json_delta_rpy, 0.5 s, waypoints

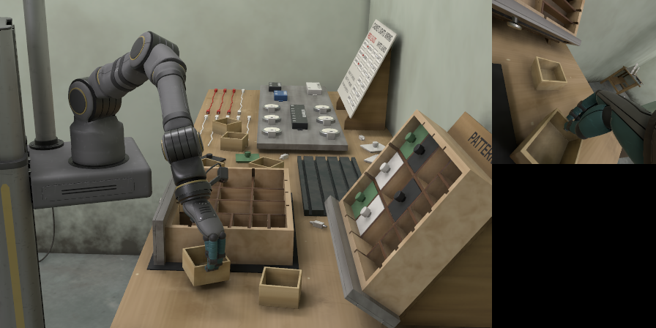R 192 -587 52, 1 4 -100, 13 -99 -4, 0, tips 13 36 104, 17 46 105, 2 46 105. Base. Camera -85 -1601 593, 30 90 -32, 95 -31 1

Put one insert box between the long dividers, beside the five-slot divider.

{"arm": {"position": {"x": 3.6, "y": 5.9, "z": 73.8}, "rotation": {"roll": -2.6, "pitch": 0.6, "yaw": 8.5}, "thumb": {"thumb_x": 5.0, "thumb_y": 37.0, "thumb_z": -25.0}, "index": {"index_x": -1.1, "index_y": -24.7, "index_z": -15.4}, "middle": {"middle_x": 2.0, "middle_y": -14.0, "middle_z": -8.0}}}
